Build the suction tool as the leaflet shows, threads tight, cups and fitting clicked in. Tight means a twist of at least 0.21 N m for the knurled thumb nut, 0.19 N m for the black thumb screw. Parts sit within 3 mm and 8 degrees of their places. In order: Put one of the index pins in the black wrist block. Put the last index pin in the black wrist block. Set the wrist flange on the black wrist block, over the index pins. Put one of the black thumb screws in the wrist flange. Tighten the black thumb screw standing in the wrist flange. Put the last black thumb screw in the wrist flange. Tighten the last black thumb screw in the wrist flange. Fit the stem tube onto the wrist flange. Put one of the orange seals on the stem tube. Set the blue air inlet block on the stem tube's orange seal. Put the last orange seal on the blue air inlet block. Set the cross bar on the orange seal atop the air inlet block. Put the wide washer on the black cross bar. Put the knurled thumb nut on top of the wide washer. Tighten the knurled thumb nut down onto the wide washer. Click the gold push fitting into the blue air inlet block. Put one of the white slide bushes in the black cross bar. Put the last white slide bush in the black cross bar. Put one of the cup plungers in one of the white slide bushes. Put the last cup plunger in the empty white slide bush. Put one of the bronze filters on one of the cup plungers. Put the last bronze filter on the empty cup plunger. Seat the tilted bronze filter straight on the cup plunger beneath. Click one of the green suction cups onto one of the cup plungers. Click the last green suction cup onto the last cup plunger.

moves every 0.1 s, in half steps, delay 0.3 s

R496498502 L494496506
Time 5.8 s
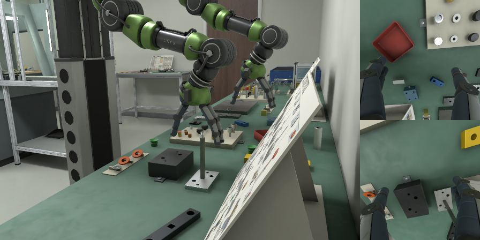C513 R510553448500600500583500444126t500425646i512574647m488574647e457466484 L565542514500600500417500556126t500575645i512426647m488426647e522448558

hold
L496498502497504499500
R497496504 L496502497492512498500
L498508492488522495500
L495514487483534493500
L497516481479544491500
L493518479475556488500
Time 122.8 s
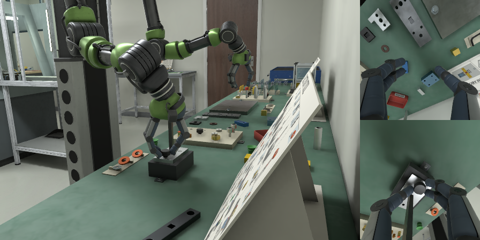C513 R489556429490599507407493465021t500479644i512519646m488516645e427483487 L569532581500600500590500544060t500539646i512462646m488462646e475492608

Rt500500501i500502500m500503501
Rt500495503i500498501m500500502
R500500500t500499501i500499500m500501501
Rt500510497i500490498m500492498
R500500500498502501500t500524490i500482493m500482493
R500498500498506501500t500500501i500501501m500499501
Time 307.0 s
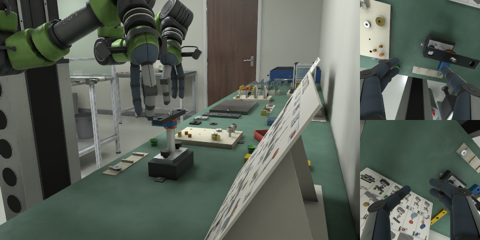C513 R483522389501600502474498597038t500472645i512527647m488527647e397493421 L493526456501600500466500406081t500550646i512452647m488451647e437493529

L418502465481594479500t500488489i500511491m500511490
R497498499 L419500469478594476500t500489495i500510497m500510496
L421500468474592472500t500490498i500511499m500510499
L423502468474592471500t500492500i500505500m500505500
L417508463474590471500t500494500i500505500m500505500
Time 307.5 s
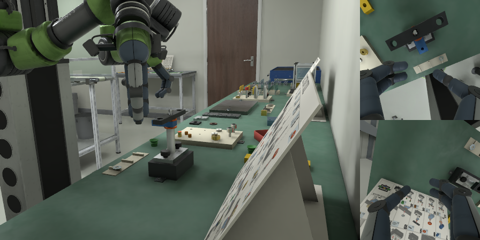C513 R481521380500600501488499599038t500472645i512527647m488527647e401493421 L480526449507600493419502442046t500533631i512470631m488469632e439493529

L415516462476590472500t500499500i500501500m500501500
L421548464486584477500t500496498i500505499m500504499
L438588469499574484500t500498500i500502500m500503500
L460626479517552495500t500495498i500503499m500503499
L477646488531530505500t500499500i500500501m500502500
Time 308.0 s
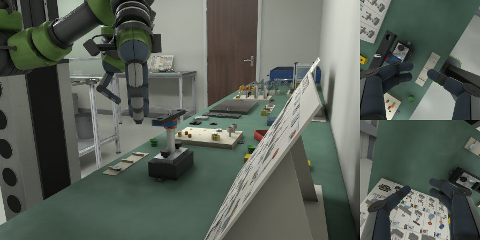C513 R481521380500600500488500599038t500472645i512527647m488527647e401493421 L463528440515593468402517505025t500522630i512480631m488479631e439492535

L491648497539512511500m500501500
L496640501540504513500t500501501
L499616503542500514500
L498590501540500513500i500500499
L498554501530500509500
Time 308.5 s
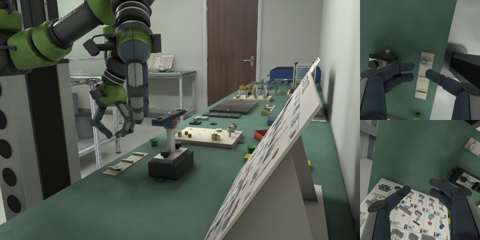C513 R481521380500600500488500599038t500472645i512527647m488527647e401493421 L456550437508597475408517534019t500518629i512482631m488482630e443493527

hold
hold
L499502503503500501500
hold
hold
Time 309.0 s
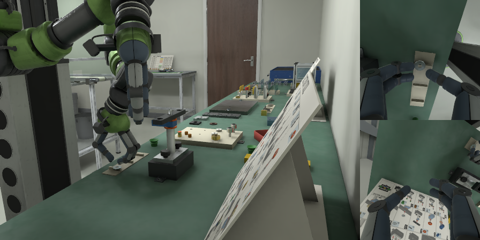C513 R481521379500600500488500599038t500472645i512527647m488527647e401493421 L456567437500600499407501537020t500519629i512482630m488482630e447493513

hold
L499508498
L498514494500498500500
L498520494
L499520496
hold
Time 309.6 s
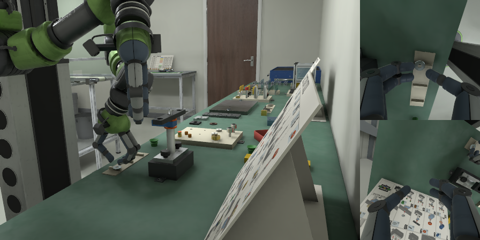C513 R481521380500600500488500599038t500472645i512527647m488527647e401493421 L456568437500600500407500537020t500519629i512482630m488482630e448493512

L498508501
hold
Lt500496500i500504500m500504500
Lm500505500
Lt500496500i500505500
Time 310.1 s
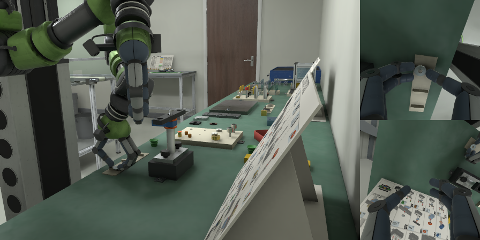C513 R481521380500600500488500599038t500472645i512527647m488527647e401493421 L456571436500600500407500536020t500519629i512482630m488482630e448493510

Lt500496500i500505500m500505500
Lt500496501i500505500m500500501
Lt500501501i500505501
Lt500499499i500501499m500502499
Lt500497498i500502498m500504498
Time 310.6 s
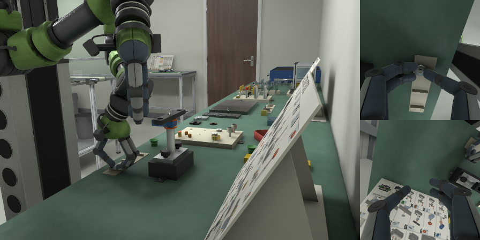C513 R481521380500600500488500599038t500472645i512527647m488527647e401493421 L456571436500600500407500536011t500515629i512487631m488486631e448493510

Li500502497m500503498
L499494503i500503498m500504498
L498486501
L498478501
L500474500
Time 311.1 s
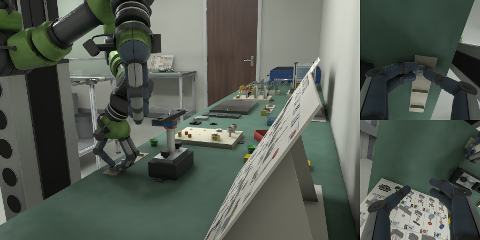C513 R481521380500600500488500599038t500472645i512527647m488527647e401493421 L456571436500600500407500536011t500515629i512487631m488486631e448493510

L501474502
L499476503
L498482501
hold
hold
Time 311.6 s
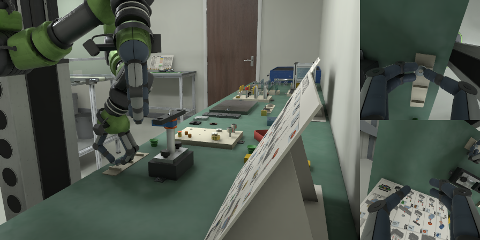C513 R481521380500600500488500599038t500472645i512527647m488527647e401493421 L456567436500600500407500536011t500515629i512488630m488486631e448493511

hold
hold
L501472504486500496500
L502444506472500490500
L502406508460500485500
L501382508455500485500
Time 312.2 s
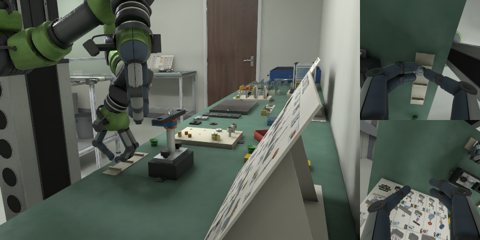C513 R481521380500600500488500599038t500472645i512527647m488527647e401493421 L456565436500600500407500536011t500515629i512488630m488486631e448493511

L504364507456494487500t500495497i500502499m500503499
L511358507462486491500
L529376506475462502500
L552402505491440511500
L570436501507424523500
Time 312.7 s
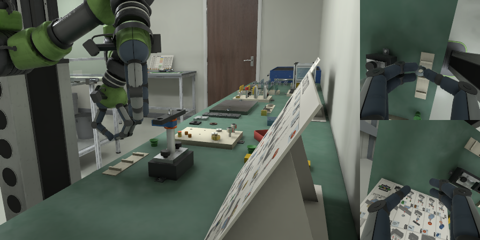C513 R481521380500600500488500599038t500472645i512527647m488527647e401493421 L456548436508597477407515534011t500515629i512488630m488486631e444493526

L580462496519420527500
L580480496525418532500
L580488496529418531500
L579488498529418531500
L578488501529418531500
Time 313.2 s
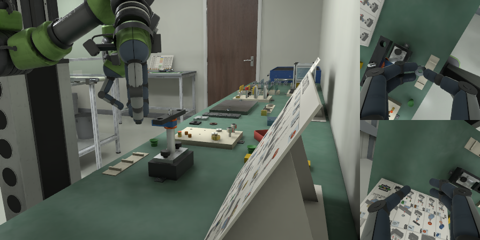C513 R481521380500600500488500599038t500472645i512527647m488527647e401493421 L466530437510596475401510497011t500515629i512487631m488486631e442493527

L583490503523418526500
L585496503515420520500
L576506503508436512500
L562512503504454505500
L537514505
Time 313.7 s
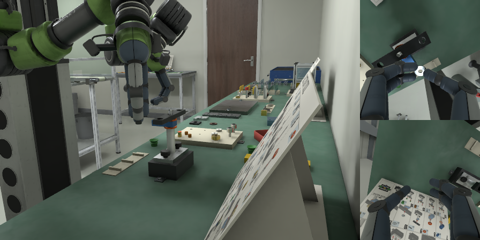C513 R481521380500600500488500599038t500472645i512527647m488527647e401493421 L482528436497600496417495444011t500515629i512487631m488486631e449493516

hold
hold
hold
hold
L498502501499500498500
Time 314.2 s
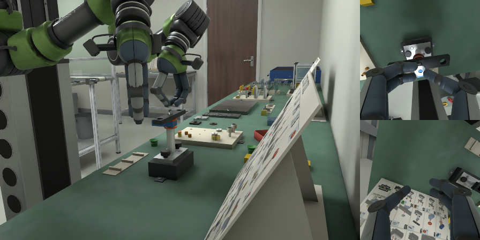C513 R481521380500600500488500599038t500472645i512527647m488527647e401493421 L494530437492600498438494422011t500515629i512487631m488486631e452493514

L499504503
L497506503499500498500
L497508503
L497508503
L497510503
L497510503
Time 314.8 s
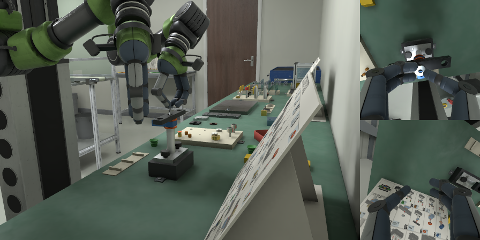C513 R481521380500600500488500599038t500472645i512527647m488527647e401493421 L494530437493600498439494421011t500515629i512487631m488486631e452493515

L496508501
hold
L498502501
hold
hold
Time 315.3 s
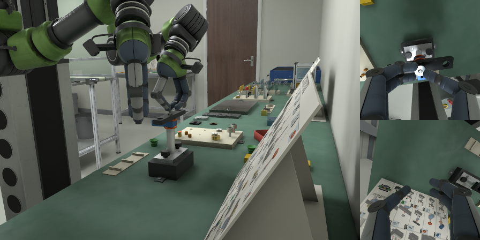C513 R481521380500600500488500599038t500472645i512527647m488527647e401493421 L494533437493600498439494421010t500514629i512487631m488486632e451493515

L499506503
L499510503t500497499m500502499
L499510503t500499500i500501500m500501500
Lt500501500i500499500m500499500
L498502501t500502500i500497500m500497500
Lt500504500i500496500m500496500
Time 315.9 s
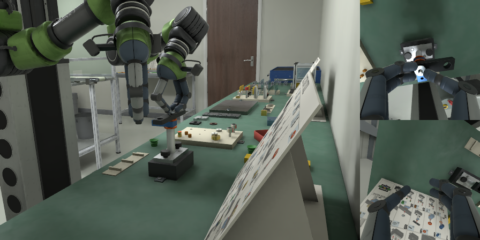C513 R481521380500600500488500599038t500472645i512527647m488527647e401493421 L494534437493600498439494421011t500514629i512487631m488486632e451493515

Li500495500m500496499
hold
Li500498500m500499499
L498496501t500501500
L498482501
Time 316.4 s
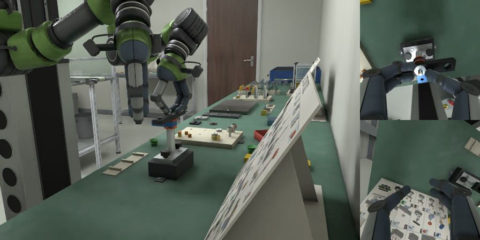C513 R481521380500600500488500599038t500472645i512527647m488527647e401493421 L494535437493600498439494421018t500518629i512483631m488482631e451493515

L496468501
L497470503
hold
L499492503
L498496501
hold
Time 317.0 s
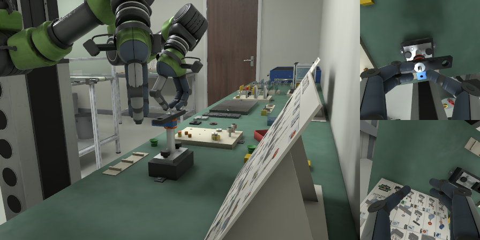C513 R481521380500600500488500599038t500472645i512527647m488527647e401493421 L493532437493600498439494421020t500519629i512482631m488482631e451493515

L498498501
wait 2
L498488501
L500480500
L500480500
hold
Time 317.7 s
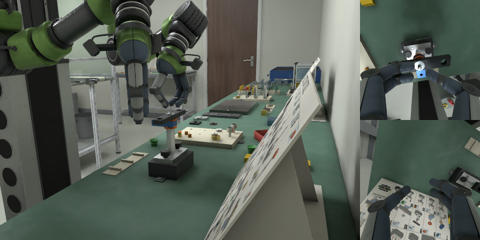C513 R481521380500600500488500599038t500472645i512527647m488527647e401493421 L493530437493600498439494421020t500519629i512482631m488482631e451493515

hold
hold
hold
Lt500502503i500498502m500498502
Lt500514512i500486511m500487511
Lt500535518i500466517m500466517
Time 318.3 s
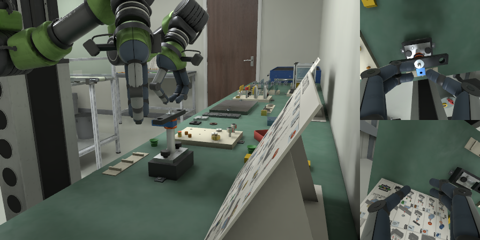C513 R481521380500600500488500599038t500472645i512527647m488527647e401493421 L494528437493600498439494421020t500519629i512482631m488482631e452493514

Lt500547513i500457514m500457514
Lt500540505i500462506m500462506
Lt500523499i500478500
Lt500510498i500487498m500487498
hold
hold
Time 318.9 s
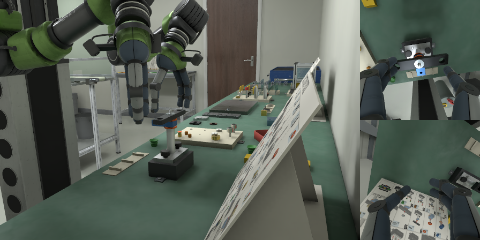C513 R481521380500600500488500599038t500472645i512527647m488527647e401493421 L494528437493600498439494421109t500565648i512439649m488439649e452493514

R491498480 L523498512
R483498459 L549496522
R473498435 L582496533
R466498420 L605498540500498500500t500496500i500504500m500504500
R465498415 L617506553502488499500t500488500i500511500m500511500
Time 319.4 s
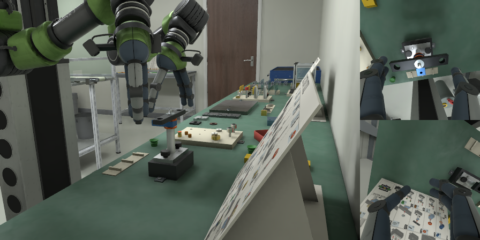C513 R481521379500600500488500599038t500472645i512527647m488527647e401493421 L494528437493600498439494421126t500575646i512427647m488427647e452493514

R465500417 L617514564501474497500m500511500
R469500428 L598526576503452497500t500489499i500510499m500510499
R473498441 L573538584503432495500t500490499i500510499m500510499
R482496464 L546546586505418494500t500489500i500510500m500511500
L527548584505412494500t500488500i500511500m500512500
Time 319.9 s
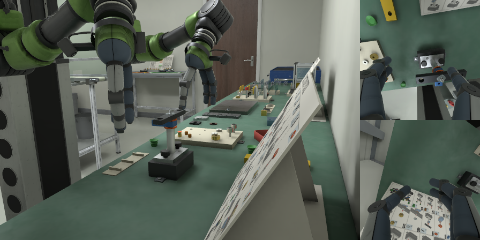C513 R476521364500600501488499599038t500472645i512527647m488527647e402493421 L514528445493600498443494418111t500565646i512436647m488436647e460492511

L515548579505410496500t500488500i500512500m500512500
L509548575505410496500t500488500i500511500m500512500
L509550575505410496500t500488500i500511500m500512500
R500500500 L511550574505410496500t500488500i500512500m500512500
L512552578506408498500t500488500i500512500m500512500
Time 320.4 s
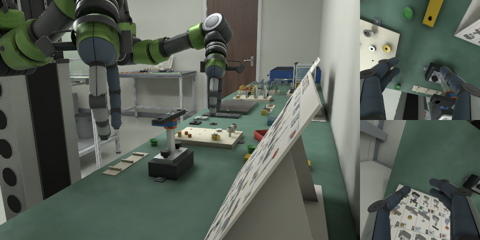C513 R473521357500600500488500599038t500472645i512527647m488527647e403493420 L524537461496600498490497400079t500548645i512452647m488453647e452493519

L512552578506410498500t500495500i500511500m500505500
L511556582506414498500t500495500i500505500m500505500
L511560580506422498500t500498500m500502500
L509560568504442499500t500494499i500503499m500505499
L507556550504464499500t500498500m500502500
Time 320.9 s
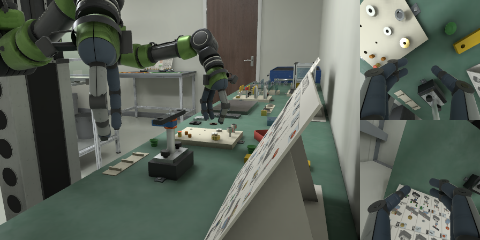C513 R473521356500600500488500599038t500472645i512527647m488527647e403493420 L527547476497600500550501413046t500532646i512468647m488469647e440493524

L505538530t500499500i500501500
L500522515t500502500
Lt500501500
hold
hold
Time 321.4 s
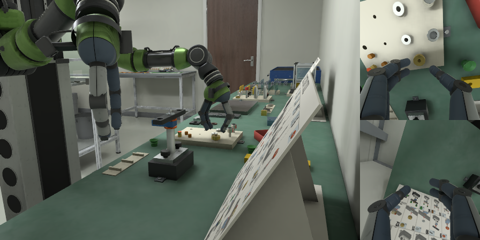C513 R473521356500600500488500599038t500472645i512527647m488527647e403493420 L529558488497600501578503438038t500528645i512472646m488472647e435493525

L498498501
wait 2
L500512500
L500526500
L500534500
L500532500
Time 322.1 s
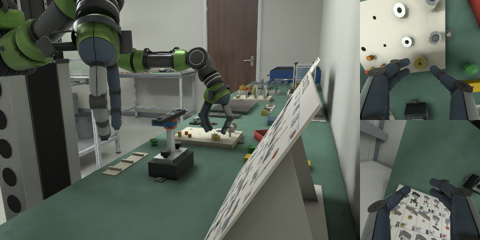C513 R473521356500600500488500599038t500472645i512527647m488527647e403493420 L529559489498600502579503438040t500529645i512472647m488472647e435493525

L498522501500500500500
L498512501
hold
Lt500496500i500504500m500504500
Lt500495500i500505500m500505500
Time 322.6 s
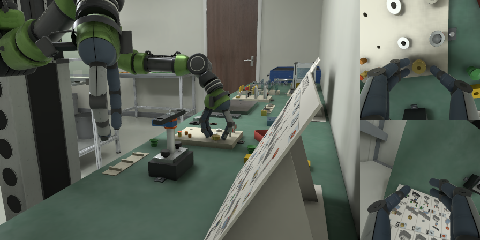C513 R473521356500600500488500599038t500472645i512527647m488527647e403493420 L530564488497600502579503438040t500529645i512472647m488472647e436493525

Li500505500m500505500
Lt500495500i500505500m500505500
Lt500495500i500505500m500505500
Li500505500m500505500
Lt500495500i500505500m500505500
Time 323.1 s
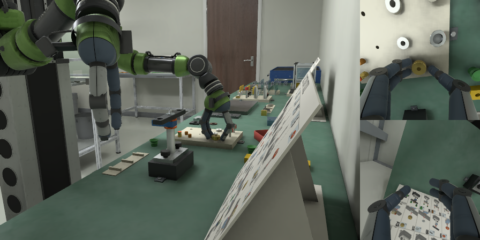C513 R473521356500600500488500599038t500472645i512527647m488527647e403493420 L530565488497600502579503438032t500525645i512476647m488476647e436493525

Lt500498499i500502499m500502499
Lt500491497i500506498m500506498
Lt500486494i500511496m500511496
Lt500484494i500512496m500512496
L499492503i500513495m500513495
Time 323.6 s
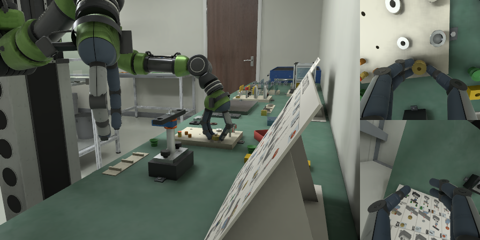C513 R473521356500600500488500599038t500472645i512527647m488527647e403493420 L530565488497600502579503438023t500521646i512480647m488480647e436493525

L499484503
L499474503
L498466501m500512496
L498470501
hold
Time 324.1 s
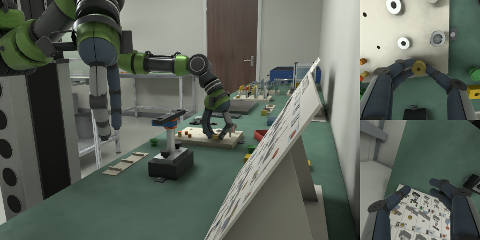C513 R473521356500600500488500599038t500472645i512527647m488527647e403493420 L530564489497600502579503438020t500518644i512481646m488482646e436493525

hold
hold
L500498500
hold
hold
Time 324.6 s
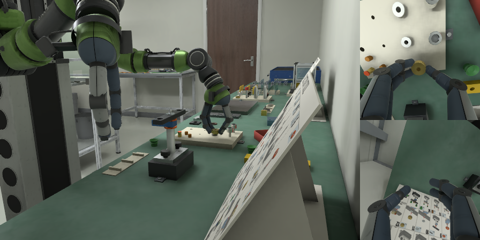C513 R473521356500600500488500599038t500472645i512527647m488527647e403493420 L530560489497600502579503438020t500518644i512481646m488482646e435493525

hold
L491482484500504500500
L482464464500510500500
L471442436500518500500
L460430414501526502500
L452420400501534502500
L445416394499540503500
L442414390499546503500
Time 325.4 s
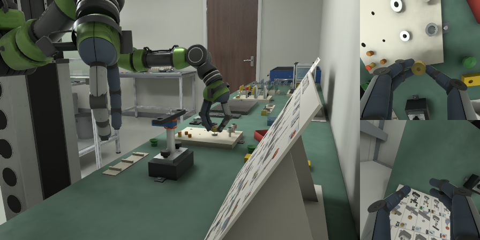C513 R473521356500600500488500599038t500472645i512527647m488527647e403493420 L528556484497600502576503435020t500518644i512481646m488482646e435493526

L440414391499548503500
L440410391501548502500
L441408393501548502500
L433412395501544502500
L424424400499538504500
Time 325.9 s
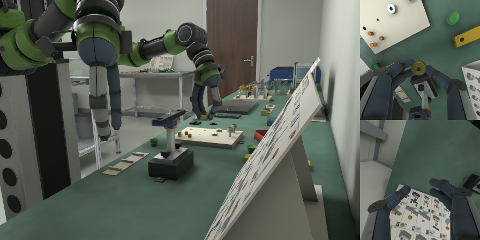C513 R473521356500600500488500599038t500472645i512527647m488527647e403493420 L518540463498600503556504417020t500518644i512481646m488482646e439493526

L413446416499528503500
L406470435
L417496457
L437514472501504502500
L462516485
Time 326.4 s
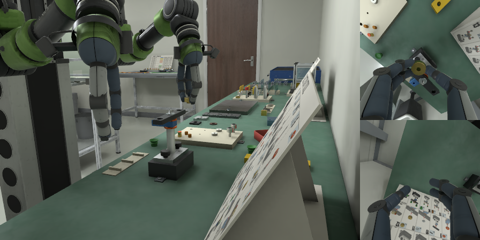C513 R473521356500600500488500599038t500472645i512527647m488527647e403493420 L505524443498600505531505405020t500518644i512481646m488482646e447493520

hold
hold
L498500501498500501500
hold
hold
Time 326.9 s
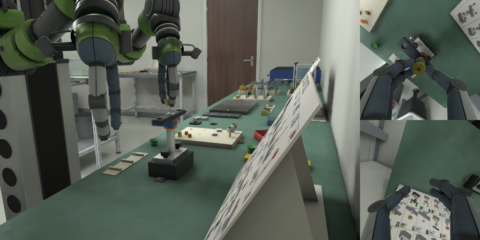C513 R473521356500600500488500599038t500472645i512527647m488527647e403493420 L493525437498600505527506404020t500518644i512481646m488482646e446493521

hold
hold
L501504502501500502500
L503508501499500504500
L503510501
L503508501
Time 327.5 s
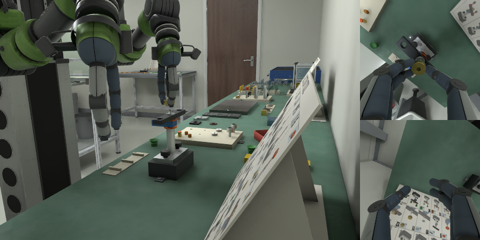C513 R473521356500600500488500599038t500472645i512527647m488527647e403493420 L493525437497600504527505404020t500518644i512481646m488482646e445493521

L501506502
L501506502
L499506503
L498506501
L498504501
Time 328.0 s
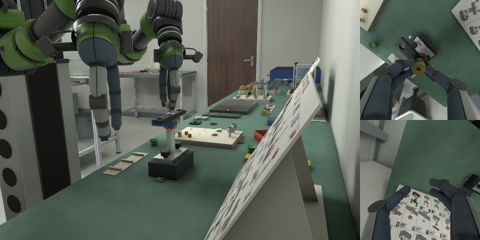C513 R473521356500600500488500599038t500472645i512527647m488527647e403493420 L494527436495600504527505404020t500518644i512481646m488482646e446493521

Lt500489496i500512496
Lm500511496
hold
hold
L501502502
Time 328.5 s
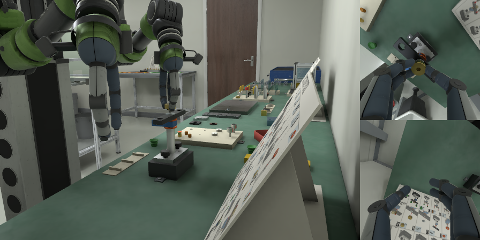C513 R473521356500600500488500599038t500472645i512527647m488527647e403493420 L494528436495600504527505404017t500517644i512482646m488483646e446493521

L501504502499508498500
L499504503500548500500
L497504503500594500500
L498500501500632500500
L498498501498652501500
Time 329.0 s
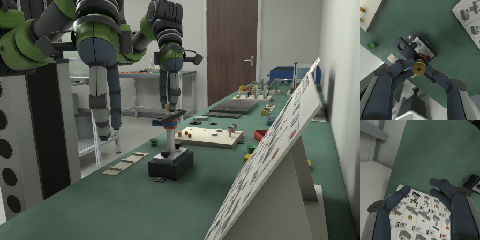C513 R473521356500600500488500599038t500472645i512527647m488527647e403493420 L494528436495600504526505404019t500518645i512482646m488483646e446493521

R499498503 L498496501498660501500
L498498501498654501500t500489496i500509497m500509497
L498498501499614503500t500496499i500503499m500503499
L500496500499566503500t500501500i500499500m500499500
Lt500502500i500498500m500498500
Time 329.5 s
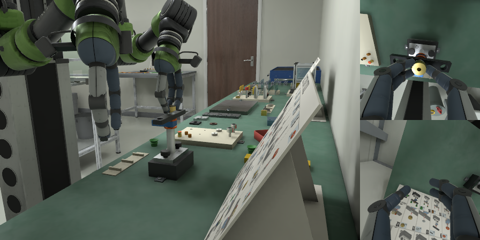C513 R473521356500600500488500599038t500472645i512527647m488527647e403493420 L493529437501600507450507414019t500519645i512482646m488483646e451493515

L500498500498500501500t500503500i500497500m500497500
L500498500498454501500t500504500i500496500m500496500
L501498502497406499500t500506500i500494500m500494500
L501500502497370499500m500494499
L501498502495352497500m500496500
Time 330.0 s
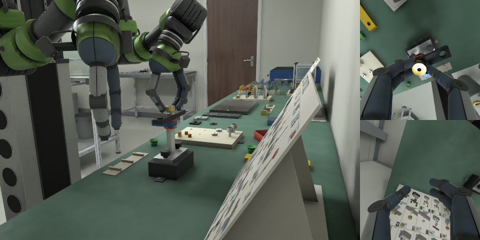C513 R473521356500600500488500599038t500472645i512527647m488527647e403493420 L493529437503600505415505447025t500522645i512480646m488479647e455492509

L501498502495344497500m500499500
L501498502494348495500t500497500i500504500m500503500
L500498500494390495500t500496500m500504500
L499498498494436495500m500504500
Lt500496500i500504500m500504500
